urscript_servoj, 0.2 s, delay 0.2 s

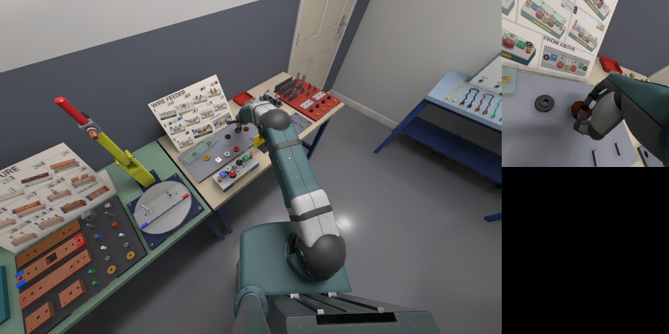R joints -16 65 64 15 14, 763 228 60, -3 14 -99, 100 9 -2, 8, tips 18 31 107, 18 62 108, 6 45 63. Torso joints 716. Base. Head -2 57. Camera 10 171 804, 54 -1 -84, -3 -100 0
servoj([-0.2828, 1.1319, 1.1162, 0.2537, 0.2378])
rq_move(234)
set_thumb([0.018, 0.031, 0.107])
set_index([0.018, 0.062, 0.108])
set_middle([0.006, 0.045, 0.063])
set_torso([0.716])
set_base([0.000, 0.000, 0.0000])
set_head([-0.0270, 0.9995])

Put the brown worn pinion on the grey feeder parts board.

servoj([-0.2820, 1.2115, 1.0769, 0.2042, 0.2448])
rq_move(255)
set_thumb([0.018, 0.040, 0.102])
set_index([0.020, 0.052, 0.103])
set_base([0.000, 0.000, -0.0003])
